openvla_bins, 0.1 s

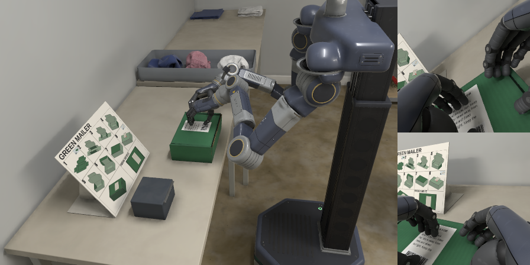R 12 -96 1412, -12 96 -24, -99 -12 2, 52, tips 15 13 125, 21 80 126, 4 81 125, -12 78 121, -28 83 109. L 6 -46 1352, -15 79 59, 97 22 -5, 38, tips 17 -24 123, 21 -77 125, 4 -78 125, -13 -78 122, -28 -80 109. Base. Camera 812, -8 -83 -56

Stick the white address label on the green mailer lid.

128 128 128 128 128 128 138 128 128 128 128 128 128 128 128 128 128 129 128 128 128 128 128 128 128 128 128 128 157 128 129 128 128 128 128 128 128 128 128 128 128 128 128 128 128 128 128
